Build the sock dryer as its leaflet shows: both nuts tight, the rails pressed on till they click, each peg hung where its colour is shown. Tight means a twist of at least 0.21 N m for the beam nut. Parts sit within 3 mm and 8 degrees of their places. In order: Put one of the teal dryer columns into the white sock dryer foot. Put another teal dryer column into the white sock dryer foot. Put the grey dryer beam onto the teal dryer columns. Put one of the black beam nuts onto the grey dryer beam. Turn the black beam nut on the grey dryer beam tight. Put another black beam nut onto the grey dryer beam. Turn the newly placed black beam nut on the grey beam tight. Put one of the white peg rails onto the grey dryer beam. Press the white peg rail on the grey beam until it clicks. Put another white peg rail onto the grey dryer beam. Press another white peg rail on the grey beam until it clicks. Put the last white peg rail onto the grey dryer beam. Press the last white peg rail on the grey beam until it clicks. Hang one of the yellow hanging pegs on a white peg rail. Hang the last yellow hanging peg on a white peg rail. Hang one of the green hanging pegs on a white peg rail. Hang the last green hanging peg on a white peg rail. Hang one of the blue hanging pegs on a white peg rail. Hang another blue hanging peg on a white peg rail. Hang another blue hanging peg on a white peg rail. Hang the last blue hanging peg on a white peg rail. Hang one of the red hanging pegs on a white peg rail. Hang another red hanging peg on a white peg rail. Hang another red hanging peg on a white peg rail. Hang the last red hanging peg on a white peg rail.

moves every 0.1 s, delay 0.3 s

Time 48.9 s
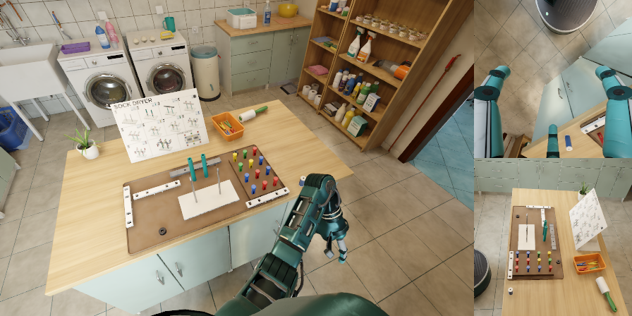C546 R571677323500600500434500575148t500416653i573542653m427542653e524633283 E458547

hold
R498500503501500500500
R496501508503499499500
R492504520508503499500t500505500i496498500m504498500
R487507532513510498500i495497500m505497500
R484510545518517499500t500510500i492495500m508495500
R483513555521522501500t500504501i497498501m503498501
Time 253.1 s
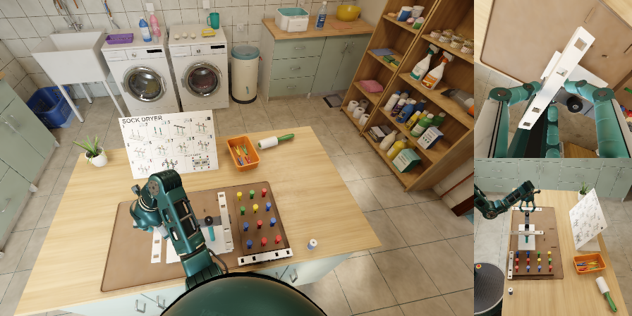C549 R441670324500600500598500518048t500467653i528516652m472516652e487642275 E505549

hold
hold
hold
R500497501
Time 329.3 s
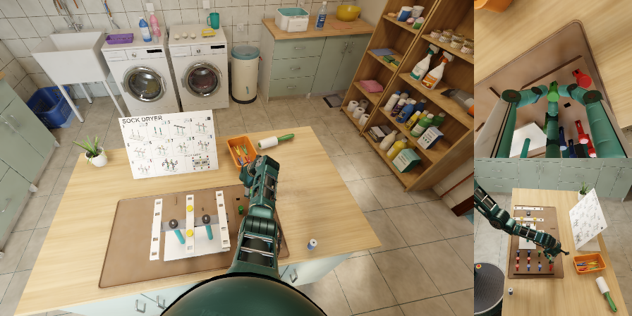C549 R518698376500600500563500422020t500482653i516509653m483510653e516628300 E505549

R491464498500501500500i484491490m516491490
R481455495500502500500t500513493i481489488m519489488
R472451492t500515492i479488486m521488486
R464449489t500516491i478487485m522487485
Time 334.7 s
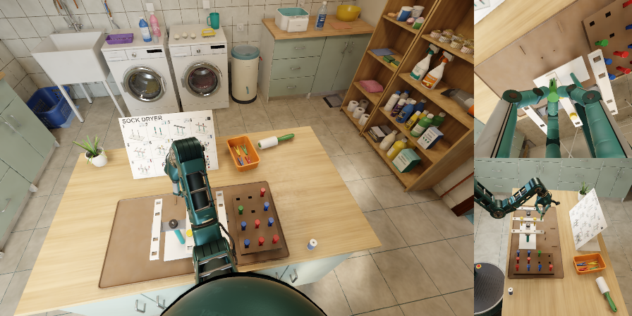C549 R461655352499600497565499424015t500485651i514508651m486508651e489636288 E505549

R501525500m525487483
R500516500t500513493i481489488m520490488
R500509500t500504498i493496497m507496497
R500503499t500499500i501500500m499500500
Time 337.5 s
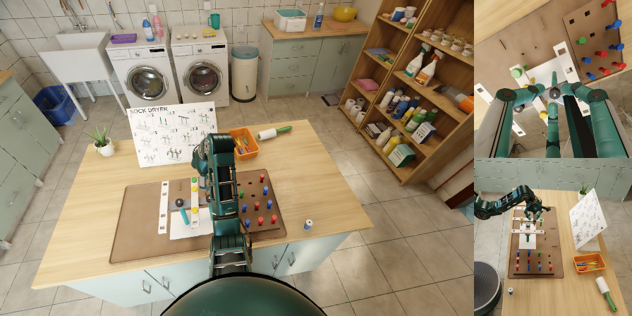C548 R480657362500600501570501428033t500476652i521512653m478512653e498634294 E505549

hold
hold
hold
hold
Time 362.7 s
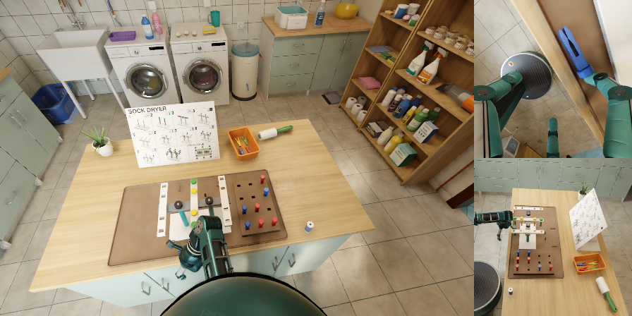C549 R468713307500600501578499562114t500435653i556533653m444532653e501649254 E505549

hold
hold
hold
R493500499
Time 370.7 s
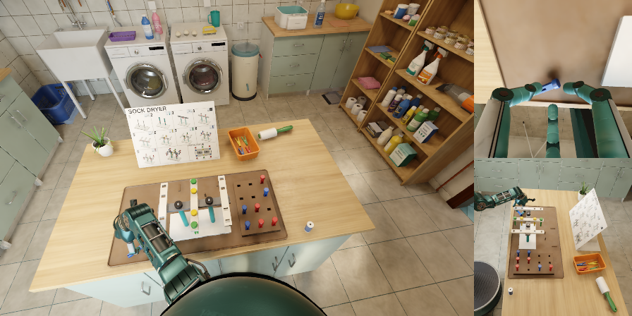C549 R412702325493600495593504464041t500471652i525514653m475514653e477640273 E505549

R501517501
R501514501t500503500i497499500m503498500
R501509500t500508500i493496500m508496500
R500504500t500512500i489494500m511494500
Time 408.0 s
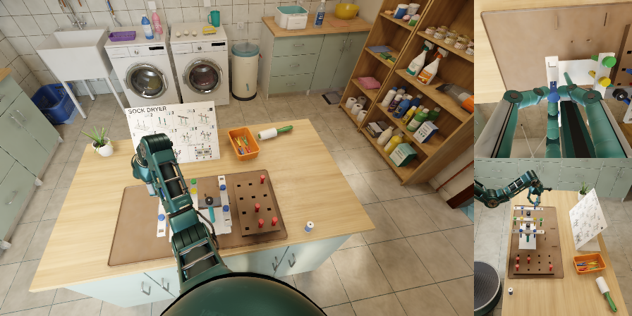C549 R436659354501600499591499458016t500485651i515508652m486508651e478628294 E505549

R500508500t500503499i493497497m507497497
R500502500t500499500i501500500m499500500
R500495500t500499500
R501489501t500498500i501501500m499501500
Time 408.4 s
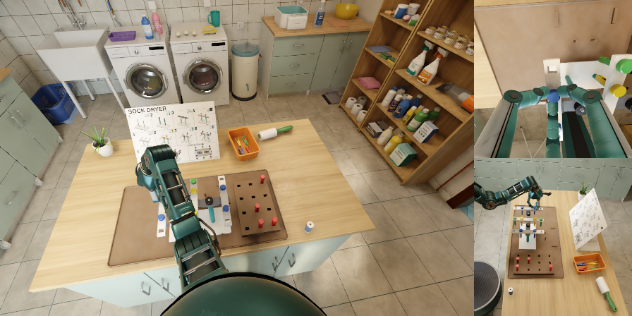C549 R436668354501600500591499458016t500485651i515509652m485508652e480631291 E505549

R507485503500498500500t500498500i501501500m499501500
R516486506500496500500
R530485511500496500500t500495500i504502500m496502500
R543483516t500495500m496502500
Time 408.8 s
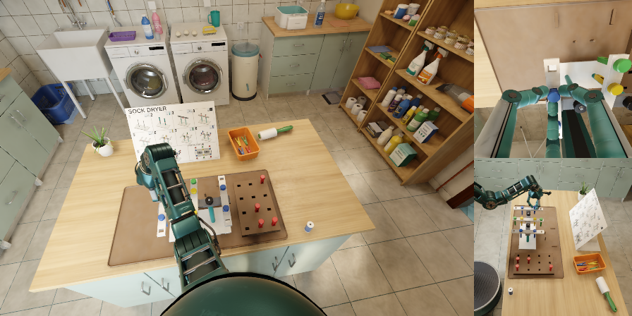C549 R437664355501600500591499459021t500482652i517510652m483510652e480630292 E505549

R552482519
R557482520499499500500i502501500
R559487518
R560494514500499500500
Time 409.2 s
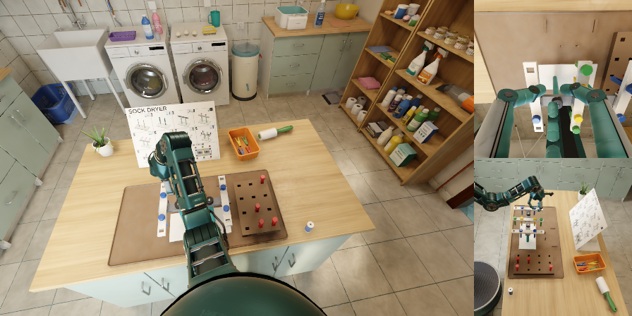C549 R450659360501600501593499462030t500477652i520512652m480512652e484629296 E505549

R561502510500498500500
R562509508500496500500
R560518504500494500500
R557525500500491500500
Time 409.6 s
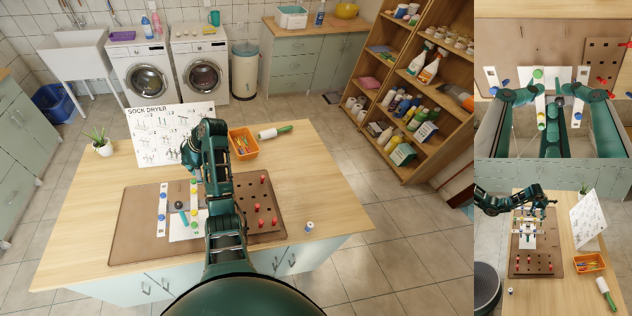C549 R475654366500600500593500464032t500475652i521512652m479512652e496627301 E505549

R552531494500487500500
R548534490500482500500
R544539485500478499500
R541543484500476499500
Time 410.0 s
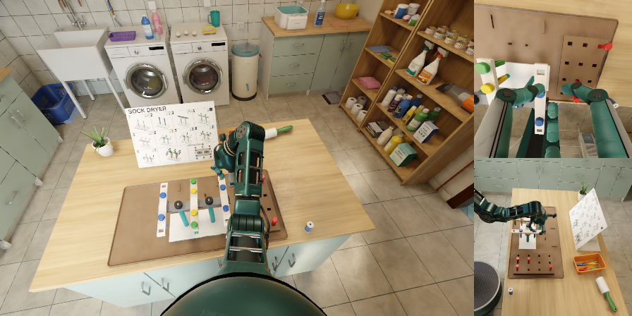C549 R502664367500600501597500477033t500475652i521512652m479512652e511628300 E505549

R534544487500477500500
R528541492500480500500
R517531497500486500500
R508520499501492499500
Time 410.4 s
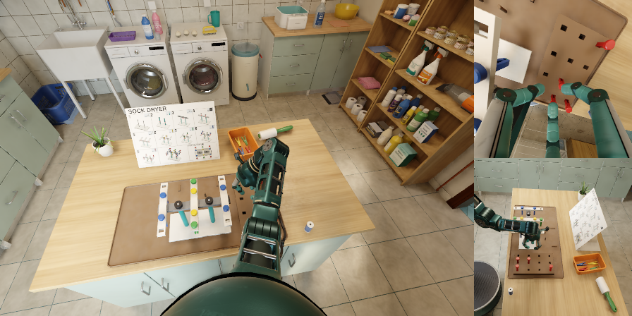C549 R518680361500600500600500505033t500475652i521512652m479512652e518628299 E505549

R502510500
R500503500500499499500
hold
hold
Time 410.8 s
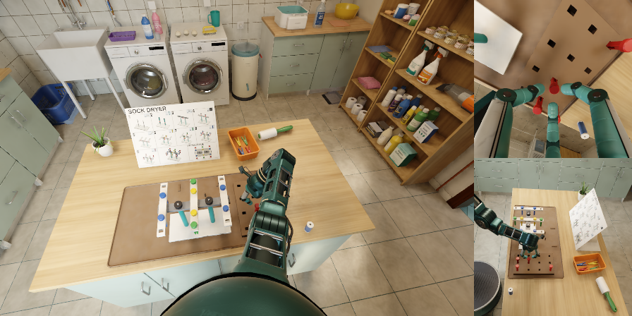C549 R524692360500600501597500523033t500475652i521512652m479512652e522625300 E505549

R503507500
R505515499
R504518499
R502516499t500502500i498499500m502499500
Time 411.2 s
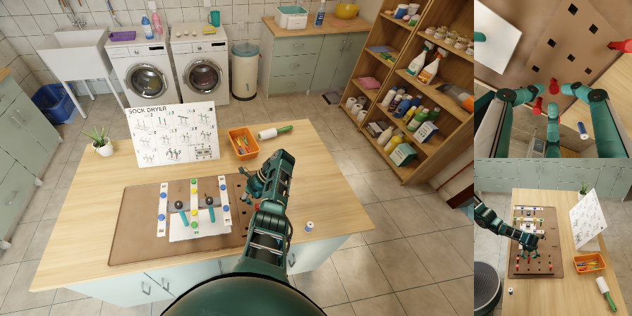C549 R524692360500600500597500523033t500475652i521512652m479512652e522625301 E505549

R501510500t500508500i493496500m504498500
R500504500t500507500i492495500
Ri496498500m504498500
R500499500t500504500i496498500m504498500
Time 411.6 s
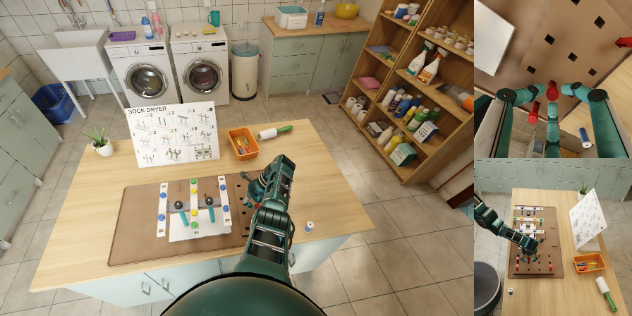C549 R525699359500600500597500523028t500478652i519511652m480511652e523623303 E505549

R500492500i499500500m504497500
R501484501t500508496i489494494m510494494
R500479502500502500500t500515492i479488487m520489488
R498475506500504500500t500516491i478487485m521488486
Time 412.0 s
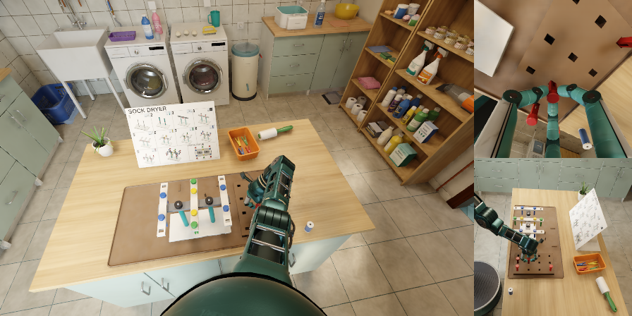C549 R525698360500600500597500523019t500483653i515509653m483510653e523623303 E505549

R489471515500505500500t500513493i480489488m519489489
R480467525500505501500m518490489
R471465533500505500500m518490489
R464463536t500513493m519490489
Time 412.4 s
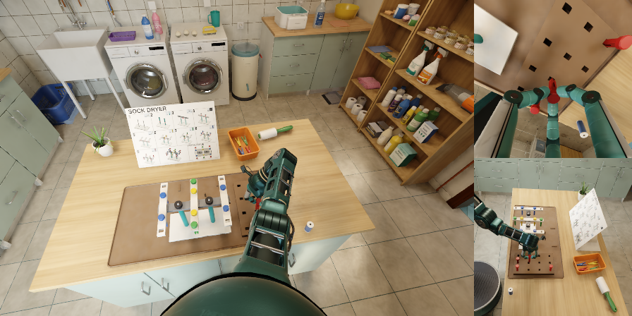C549 R525689361500600501598500520016t500485651i514508652m485509652e522624302 E505549

R458462533500502500500
R454462528
R453464521
R453464515
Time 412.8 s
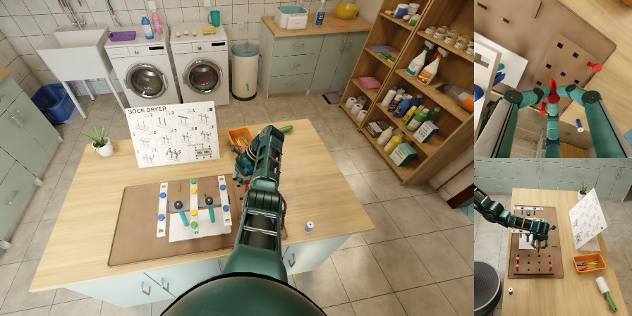C549 R512674375500600500599500514016t500485651i514508652m485509652e518615311 E505549

R451465510
R448465507
R443468503
R439472497
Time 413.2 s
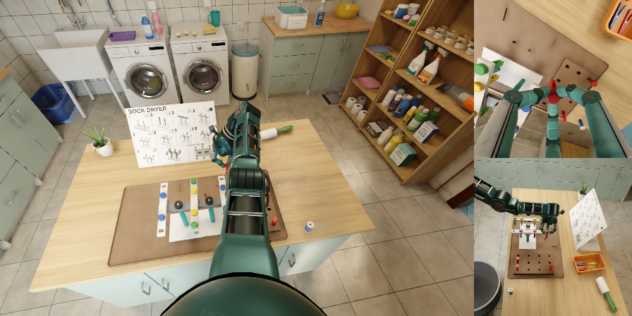C549 R490657384500600500599500513016t500485651i514508652m485509652e506603320 E505549

R439479488500499501500
R441484481500498501500
R445495473500498500500
R449503469500497500500i480489487m519490488
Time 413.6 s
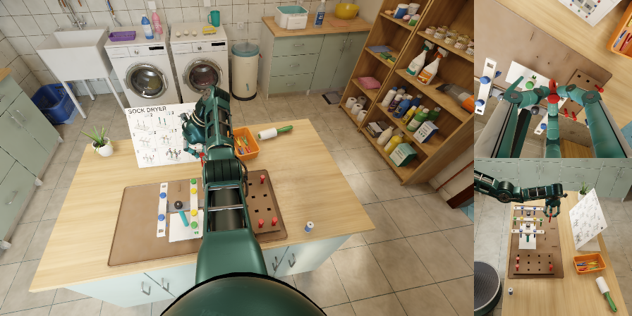C549 R465645383500600501599500514016t500485651i514508652m485509652e492600320 E505549

R454511469500495500500
R460515473500494500500i480489487m520490488
R472517482500495501500i479489487m520490488
R485516491500496501500t500514493i479488487m520490488
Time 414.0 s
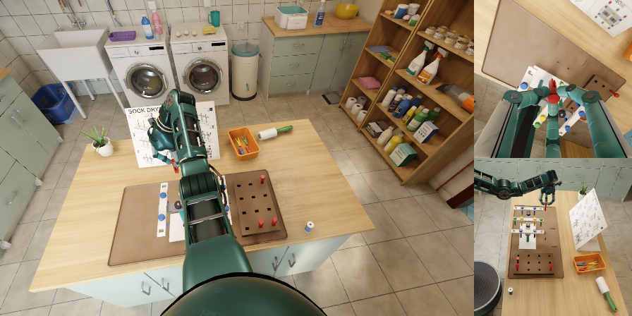C549 R445645372500600501598500518016t500485651i514508652m485509652e483605316 E505549

R496510497m520490488
R500504499m520490488
Rm520490488
Ri479489487m520490488
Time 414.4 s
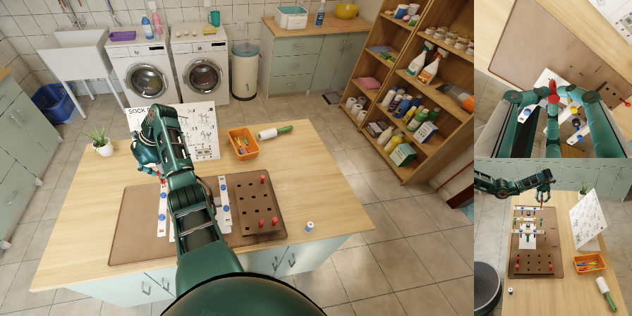C549 R435652366500600501597500525016t500485651i514508652m485509652e477610310 E505549

R500500500500499499500m520490488
R498501500500495497500i479489487m520490489
R496502499501492496500i479489487m520491489
R497507499501494497500i479489487m520491489
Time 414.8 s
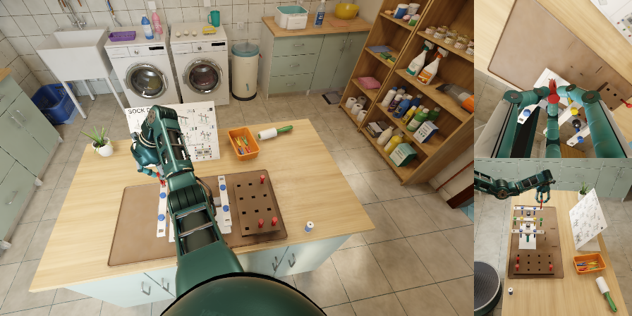C549 R435652366500600501597500525016t500485651i514508652m485509652e476610310 E505549

R499512499i479489487m520491488
R500509500t500513493i479489487m520491488
Ri479489487m520491488
Ri479489487m520491488
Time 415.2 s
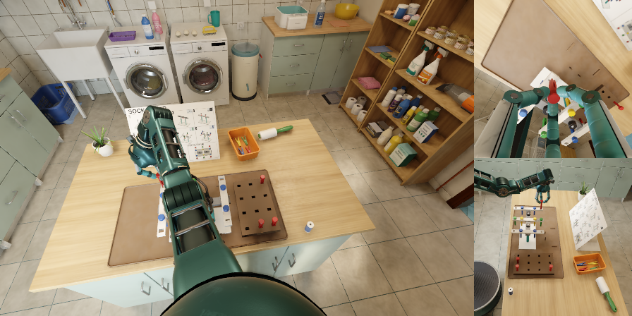C549 R434654365504600502595496532016t500485651i514508652m485509652e475608311 E505549

R500500500t500514493i479489487m520491488
R500501500i479489486m521491488
R500506499i479489486m521491488
R500512499i479489486m521491488
R500521499i479489487m521491488
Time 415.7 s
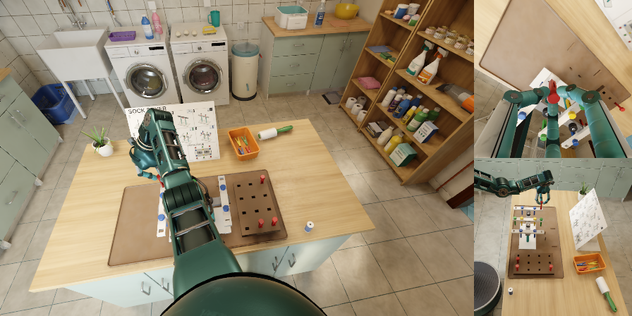C549 R434656365504600502595496532016t500485651i514508652m485509652e475608310 E505549

R499526500i479489487m521491488
R499524501i479489487m521491488
R500516501t500510495i483491491m516493492
R500508501t500504498i494497497m506498497
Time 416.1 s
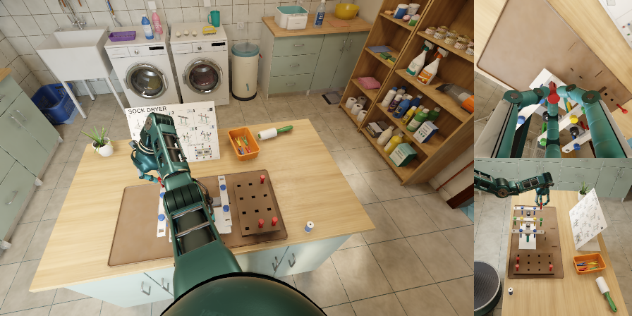C549 R434662365504600502595496532016t500485651i514508652m485509652e475610310 E505549

Rt500499500i501500500m499500500
R500495501t500499500
R501489501t500498500i501501500m499501500
R508486500500502500500t500498500i501501500m499501500
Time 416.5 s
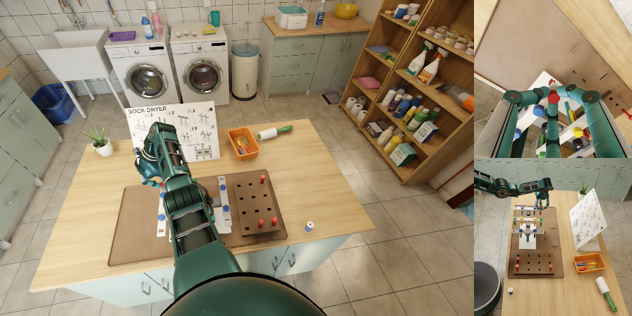C549 R434668366504600502595496532017t500484652i514508652m484509652e475610310 E505549

R517485498500504500500
R533483495500510500500t500495500i505503500m496502500
R548480493500516501500t500496499m497502500
R561482494500520501500
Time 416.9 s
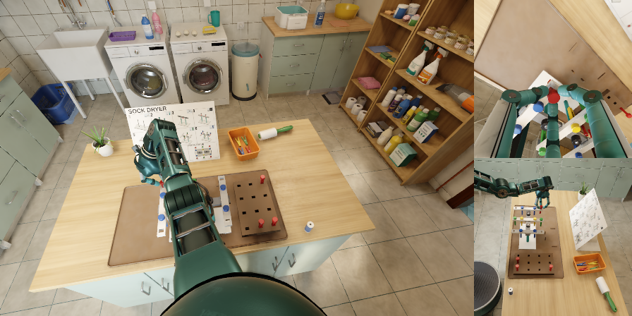C549 R436664365504600502595496530022t500481652i516509652m482510652e477612309 E505549

R566484495500521501500t500499500
R567490493500521500500
R564497489499519500500
R561506486499516500500
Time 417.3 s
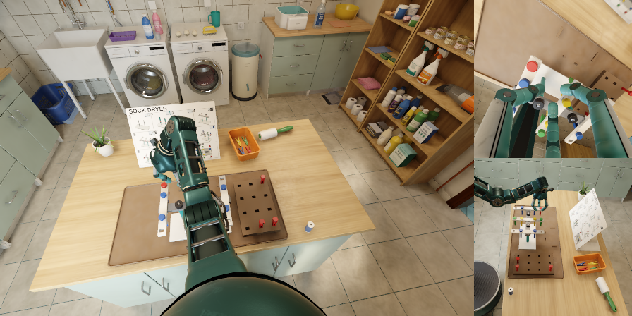C549 R452657363503600502599497512031t500476652i520512652m479512652e486621305 E505549

R561512485499513500500
R562518484499511501500
R562522484500509501500
R558528484500507500500
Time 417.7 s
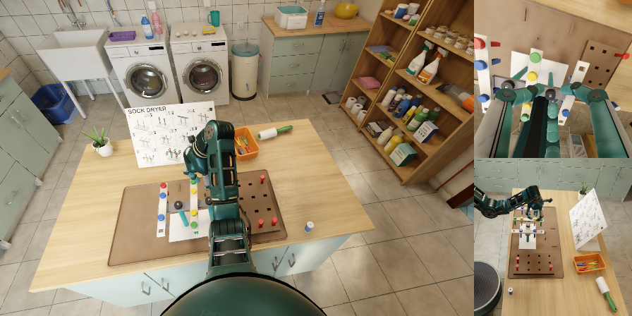C549 R479655359502600502599499485032t500475652i521512652m479512652e500630298 E505549

R551533483499506500500
R546537482499505500500
R543539481500504500500
R537542484500504500500
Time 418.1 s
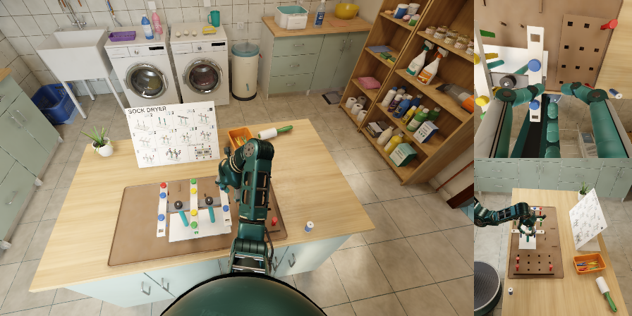C549 R504664352500600501596500472032t500475652i521512652m479512652e511637288 E505549

R530542489
R519534494500502499500
R509523497
R503511499
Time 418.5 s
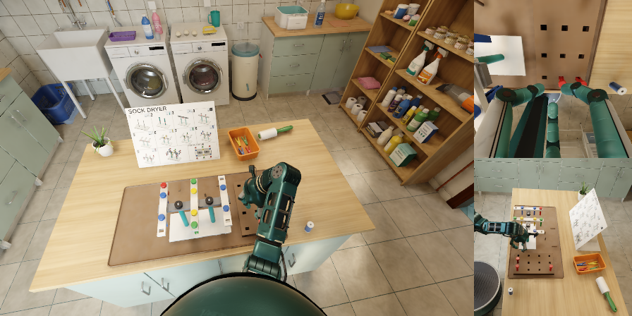C549 R522681345499600501594501465032t500475652i521512652m479512652e517641279 E505549

R500503500
hold
hold
R500507499
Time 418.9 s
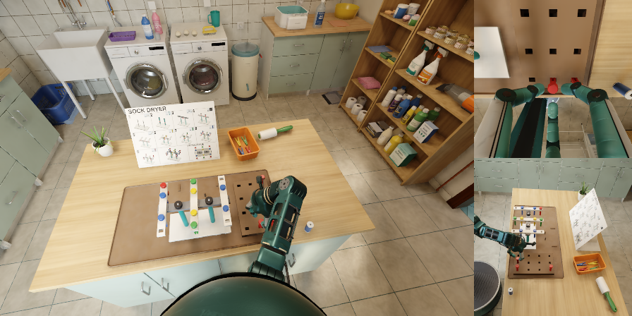C549 R528691343500600500593500464033t500475652i521512652m479512652e518642276 E505549

R500515498
R499519498
R499517499t500503500i498499500m502499500
R499512499t500508500i496498500m507496500
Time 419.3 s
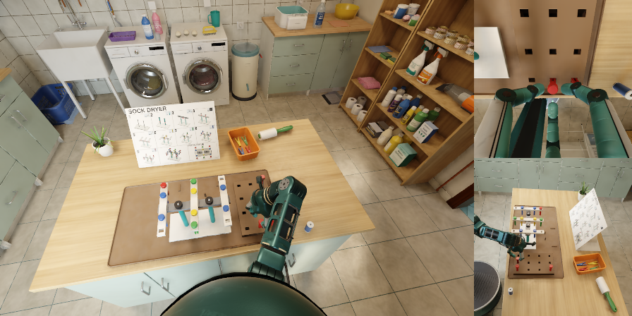C549 R528692343500600501593500464032t500475652i521512652m479512652e518642276 E505549

R499506499i496498500m505497500
Ri496497500m504498500
R500499499t500504500i496497500m504498500
R501492499i495497500
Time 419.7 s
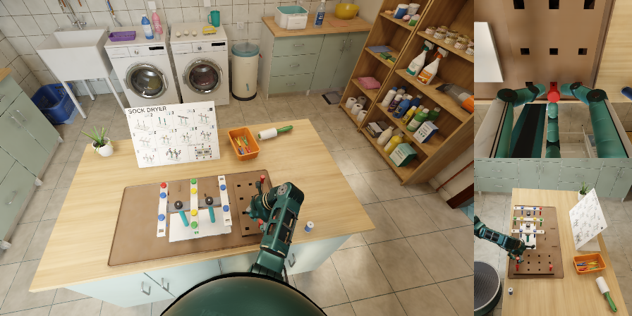C549 R527699342500600500593500464025t500480652i519511653m482510652e518643275 E505549

R501483499t500508497i490494495m510494495
R498471501500502500500t500515492i481489488m519489488
R495462505500504500500t500515491i481489487m519489487
R488454511500507500500t500512493i484491490m515491490
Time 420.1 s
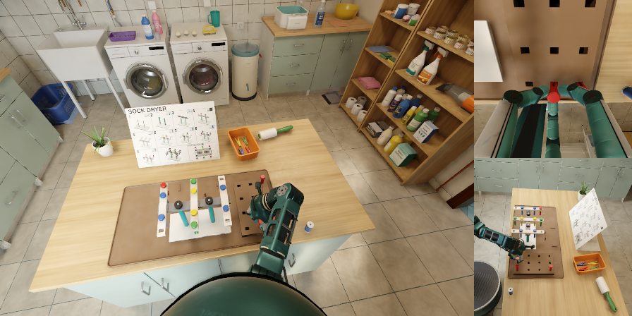C549 R527697342500600501593500464019t500483653i516509654m485509653e518643274 E505549

R481450517499509500500t500510494i485491491m514492491
R476448522499511501500t500512494i483490490m516491490
R474450524500513501500t500514492i480489487m519489488
R468453522500513500500t500516492i478488486m521488487
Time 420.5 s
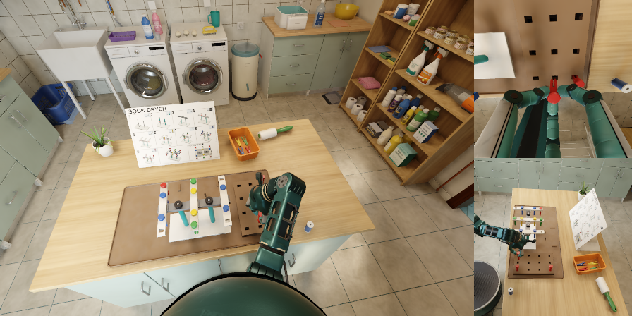C549 R525683344500600501591500458016t500485651i515509652m486508652e517642277 E505549

R461457515500512500500
R453463503500511500500t500516491i478487485m522487486
R448471491500509500500
R446480479500506500500
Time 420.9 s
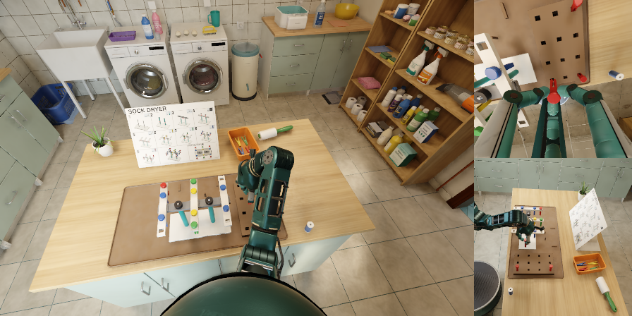C549 R514662353500600500582500443016t500485651i515509652m486508651e515637287 E505549

R446487472500504501500
R446493469
R446496468
R447496467499498500500
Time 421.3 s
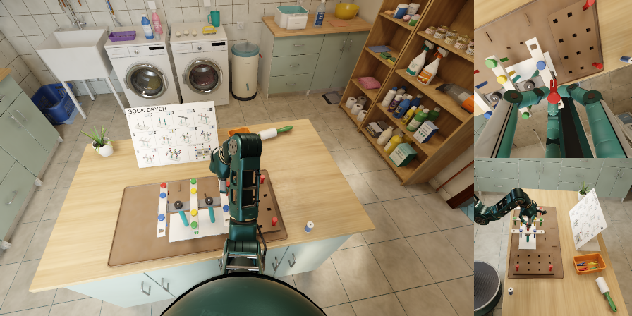C549 R490649349500600501574500433015t500485651i515509652m486508651e502637288 E505549

R447495466499494500500
R448497467500488500500
R450500470500482500500
R454506474500478500500
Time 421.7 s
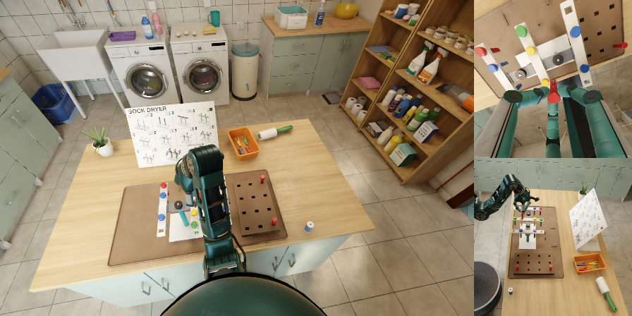C549 R467647336500600501574500433015t500485651i515509652m486508651e491640282 E505549

R461511479499478501500
R475515486499485501500
R487514493500492501500
R496509498
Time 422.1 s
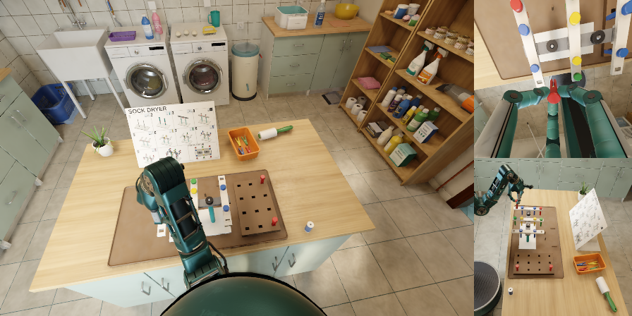C549 R449647325501600501587500451015t500485651i515509652m486508651e485640279 E505549

hold
R501501500
hold
R500500500
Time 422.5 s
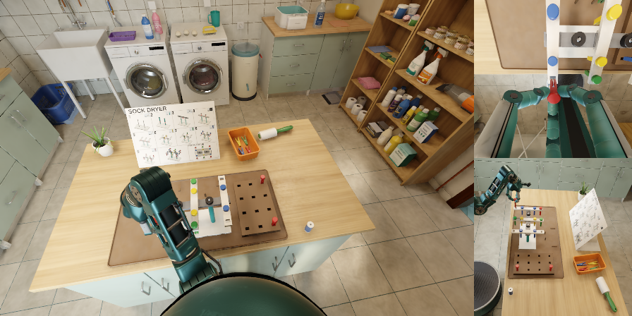C549 R442652321500600501594500465015t500485651i515509652m486508651e484641275 E505549

R499500502499501499500
R498502504
R498504503500501499500
R498505502
